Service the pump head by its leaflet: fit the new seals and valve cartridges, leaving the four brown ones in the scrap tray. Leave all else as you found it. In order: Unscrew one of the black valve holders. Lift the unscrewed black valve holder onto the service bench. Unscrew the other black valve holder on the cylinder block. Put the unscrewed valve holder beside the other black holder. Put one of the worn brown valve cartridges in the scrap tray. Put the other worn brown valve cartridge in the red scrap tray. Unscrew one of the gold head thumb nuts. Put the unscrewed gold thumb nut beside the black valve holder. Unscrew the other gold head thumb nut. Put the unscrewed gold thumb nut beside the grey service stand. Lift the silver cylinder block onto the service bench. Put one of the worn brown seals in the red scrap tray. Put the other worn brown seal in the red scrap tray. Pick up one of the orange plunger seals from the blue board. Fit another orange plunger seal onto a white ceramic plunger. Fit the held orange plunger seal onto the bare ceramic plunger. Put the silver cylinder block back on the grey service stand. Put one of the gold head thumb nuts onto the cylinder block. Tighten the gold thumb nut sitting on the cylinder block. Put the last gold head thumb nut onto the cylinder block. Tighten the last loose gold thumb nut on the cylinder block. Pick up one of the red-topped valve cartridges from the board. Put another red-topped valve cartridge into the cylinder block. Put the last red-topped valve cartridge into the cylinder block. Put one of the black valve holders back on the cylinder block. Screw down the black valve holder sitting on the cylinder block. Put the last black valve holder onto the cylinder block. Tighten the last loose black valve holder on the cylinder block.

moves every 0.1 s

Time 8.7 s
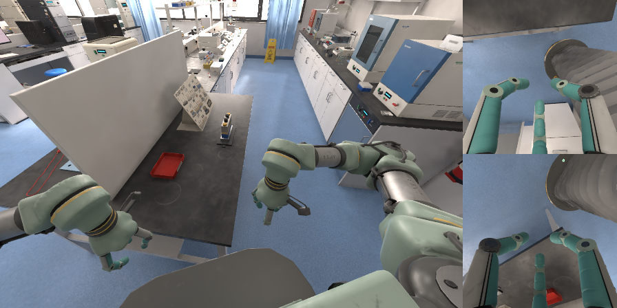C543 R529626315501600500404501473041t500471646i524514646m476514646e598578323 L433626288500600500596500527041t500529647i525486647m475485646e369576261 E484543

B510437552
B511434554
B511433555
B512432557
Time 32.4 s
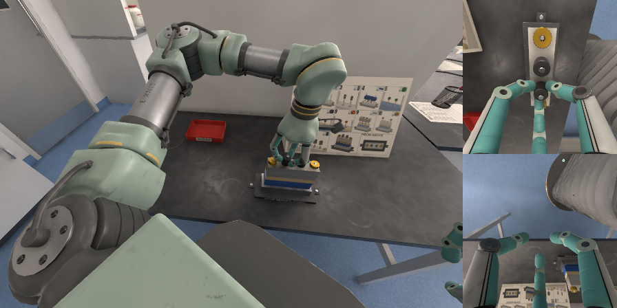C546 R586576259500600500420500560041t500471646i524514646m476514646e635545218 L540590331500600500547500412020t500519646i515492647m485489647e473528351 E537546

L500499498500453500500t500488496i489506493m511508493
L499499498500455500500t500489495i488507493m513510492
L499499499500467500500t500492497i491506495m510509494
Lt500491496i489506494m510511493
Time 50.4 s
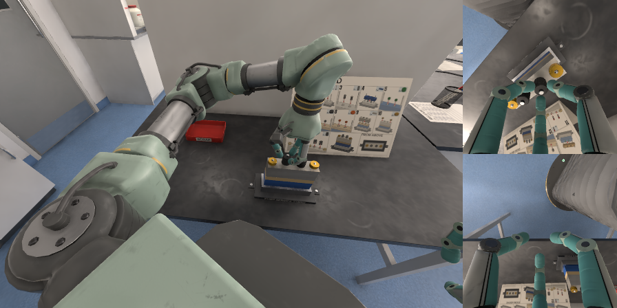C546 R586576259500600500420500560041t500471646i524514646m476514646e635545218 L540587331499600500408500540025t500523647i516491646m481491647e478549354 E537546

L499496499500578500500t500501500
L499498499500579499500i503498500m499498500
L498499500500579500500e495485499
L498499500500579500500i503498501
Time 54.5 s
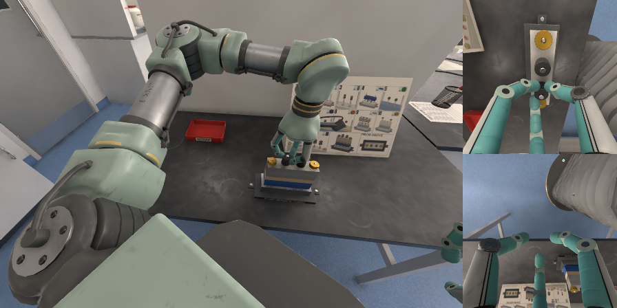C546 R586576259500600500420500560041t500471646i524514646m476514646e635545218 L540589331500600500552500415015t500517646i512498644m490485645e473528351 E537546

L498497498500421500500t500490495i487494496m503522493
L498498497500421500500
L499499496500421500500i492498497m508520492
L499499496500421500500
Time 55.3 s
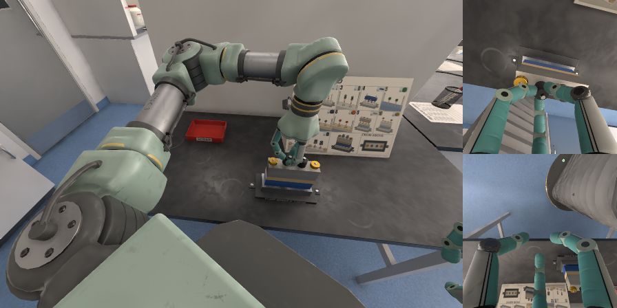C546 R586576259500600500420501560041t500471646i524514646m476514646e635545218 L540588331499600500581500559015t500516645i507491644m484490646e474536353 E537546

L503498498500422500500
L503498498501421500500i495503498m513517491
L501499499501421500500i495506497m513510493
L501499499501421499500i495508497m513509493
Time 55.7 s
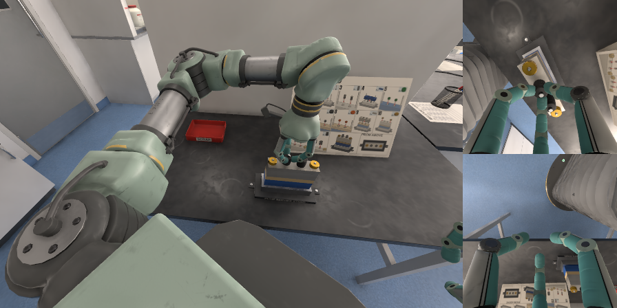C546 R586576259500600500420500560041t500471646i524514646m476514646e635545218 L540588331499600500496500600013t500515645i509489645m485497645e475541354 E537546

L501499500500421499500m513508492
L501499500500421499500i494509496m512505494
L500499500500421500500e508521500
L500499500500421500500i492510494m512505493
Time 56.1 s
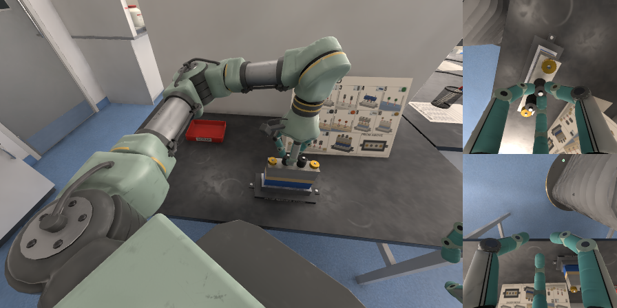C546 R586576259500600500420500560041t500471646i524514646m476514646e635545218 L540588331500600500421500561015t500517646i511490646m486496645e477547354 E537546

L499499500500421500500
L499499499500434500500t499491496m512505493
L499497499500458500500
L499496499t499490496i489511493m512505494
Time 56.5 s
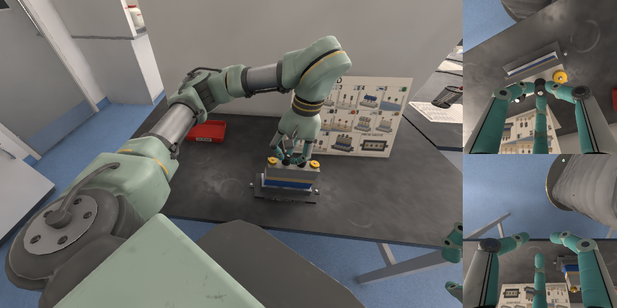C546 R586576259500600500420500560041t500471646i524514646m476514646e635545218 L540588331500600499400500499018t500519646i513490646m486495645e479552354 E537546

L499493499
L499491499
L499489499t499488495i489511493m512504494
L499488499i488507494m510504495
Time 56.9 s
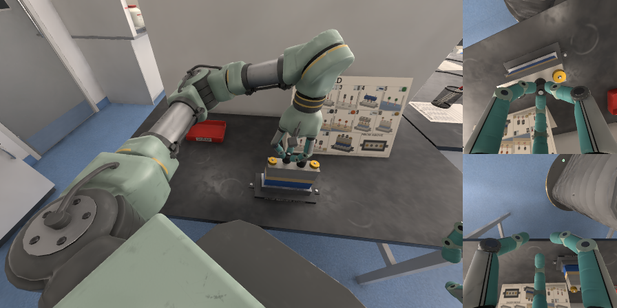C546 R586576259500600500420500560041t500471646i524514646m476514646e635545218 L540585331500600499400500496013t500517646i512493646m489495644e479551354 E537546

L499487500i488507493
L499489500
Li487508492
hold
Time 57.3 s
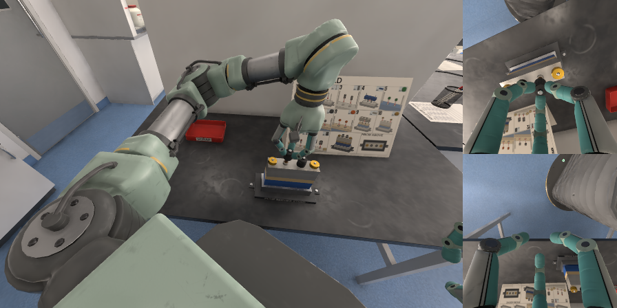C546 R586576259500600500420500560041t500471646i524514646m476514646e635545218 L540582331500600499400500496016t500517646i513491646m487494645e479548354 E537546

L499498499
hold
hold
L499489499500506500500
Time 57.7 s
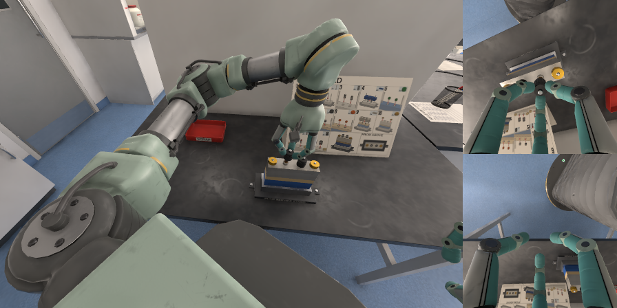C546 R586576259500600500420500560041t500471646i524514646m476514646e635545218 L540582331500600499400500496018t500518647i514490647m486494646e479548353 E537546

L497481500500514500500
L488480507500529500500i486511492m513506493
L475487515500544500500
L459504525500555500500
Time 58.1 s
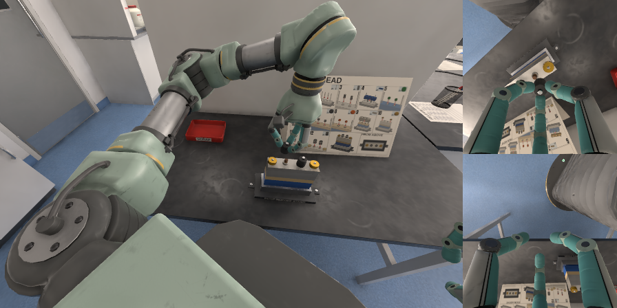C546 R586576259500600500420500560041t500471646i524514646m476514646e635545218 L536577334499600499404500529018t500518647i514490647m487493646e475542354 E537546

L445521533500562500500
L438533537500565500500
L436538538500566500500
L436539539500567500500
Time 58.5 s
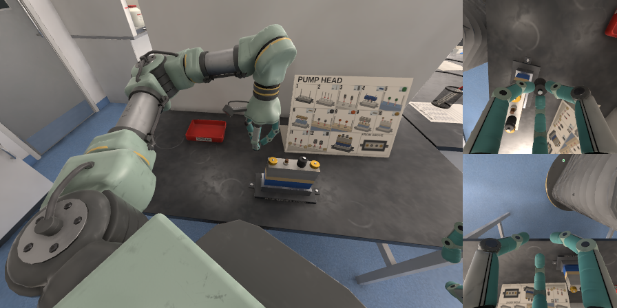C546 R586576259500600500420500560041t500471646i524514646m476514646e635545218 L520586344499600500439500579018t500518647i514490647m487493646e453543355 E537546

L435539540500567500500
L435540542500567500500
L438541542500567500500
L448547535500566500500i486512491m512507493
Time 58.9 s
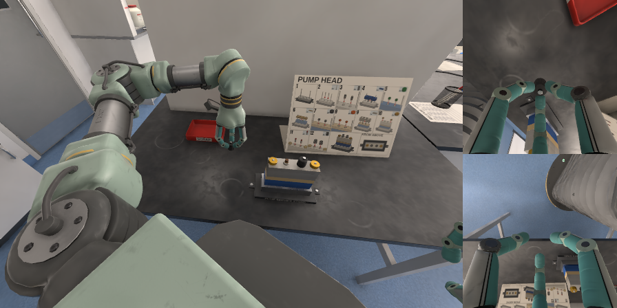C546 R586576259500600500420500560041t500471646i524514646m476514646e635545218 L500599358500600500509500600018t500518647i514490647m487493646e430547351 E537546

L461551526501563500500
L476550514501553500500
L489544505501541500500
L496534500501525500500
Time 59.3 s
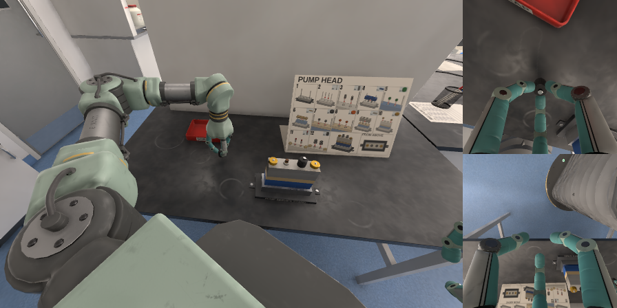C546 R586576259500600500420500560041t500471646i524514646m476514646e635545218 L490617364500600500568500573018t500519647i514491647m487493645e421552348 E537546

L499524499501513500500
L499513499
hold
hold
